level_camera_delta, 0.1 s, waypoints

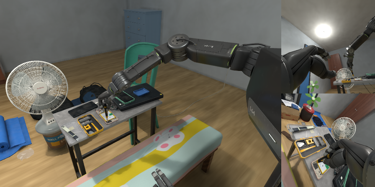R -177 503 715, -1 100 4, -90 -2 43, 6, tips 13 30 104, 20 48 105, 5 49 105, -8 36 46, -19 35 42. L 58 492 326, -43 19 89, 43 90 2, 41, tips 12 -13 105, 20 -66 106, 5 -66 105, -8 -34 55, -18 -33 50. Camera 602, 0 50 87, 100 0 0

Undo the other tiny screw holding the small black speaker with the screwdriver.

R500503500499440501494t502519492i498490496m500491496r500498502l500500500 L499500500499500500500t500500500r500500500l500500499
